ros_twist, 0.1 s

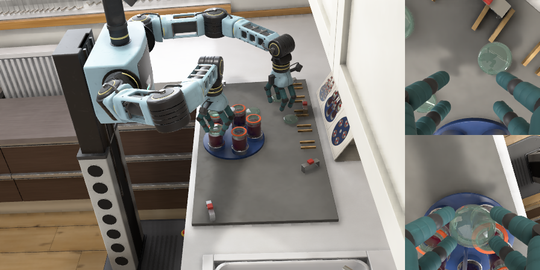R 348 -138 132, 0 -1 -100, -93 38 -1, 36, tips 19 -26 131, 19 26 131, -19 26 131, -19 -26 131. L 567 64 84, -2 0 -100, 55 -83 -1, 48, tips 19 32 131, 19 -32 131, -19 -33 131, -19 32 131. Base. Camera 456 -1433 1064, -10 80 -59, 99 5 -9

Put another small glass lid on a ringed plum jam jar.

right_twist: {linear: {x: -0.024, y: 0.086, z: 0.014}, angular: {x: 0.00, y: 0.00, z: 0.00}}
right_gripper: {position: 0.021}
right_thumb: {thumb_x: 0.000, thumb_y: 0.000, thumb_z: 0.000}
right_index: {index_x: 0.000, index_y: 0.000, index_z: 0.000}
right_middle: {middle_x: 0.000, middle_y: 0.000, middle_z: 0.000}
right_ring: {ring_x: 0.000, ring_y: 0.000, ring_z: 0.000}
left_twist: {linear: {x: 0.077, y: -0.056, z: -0.042}, angular: {x: -0.02, y: 0.02, z: 0.15}}
left_gripper: {position: 0.049}
left_thumb: {thumb_x: 0.000, thumb_y: 0.000, thumb_z: 0.000}
left_index: {index_x: 0.000, index_y: 0.000, index_z: 0.000}
left_middle: {middle_x: 0.000, middle_y: 0.000, middle_z: 0.000}
left_ring: {ring_x: 0.000, ring_y: 0.000, ring_z: 0.000}
cmd_vel: {linear: {x: 0.000, y: 0.000}, angular: {z: 0.00}}
